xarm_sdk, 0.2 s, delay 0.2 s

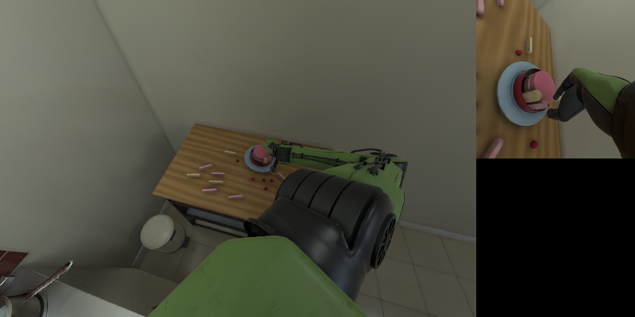R 359 -536 1010, 2 -47 -88, 100 -6 6, 13, tips 15 27 125, 15 67 125, 6 43 74, -10 40 66. Base. Camera 103 -50 1689, 42 -39 -82, -68 -73 0
arm.set_servo_cartesian([358.6, -535.9, 1010.1, 176.3, 27.8, 84.9])
arm.set_gripper_position(118)
arm.move_thumb(15.4, 26.8, 124.6)
arm.move_index(15.4, 67.1, 125.5)
arm.move_middle(6.4, 43.1, 74.0)
arm.move_ring(-10.3, 40.1, 65.7)
base.move(0.0, 0.0, 0.0)

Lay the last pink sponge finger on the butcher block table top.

arm.set_servo_cartesian([361.6, -535.9, 990.5, 176.3, 27.9, 84.8])
arm.set_gripper_position(43)
arm.move_thumb(15.4, 32.8, 124.6)
arm.move_index(15.4, 62.1, 125.5)
arm.move_middle(6.4, 43.2, 74.2)
arm.move_ring(-10.3, 40.1, 65.8)
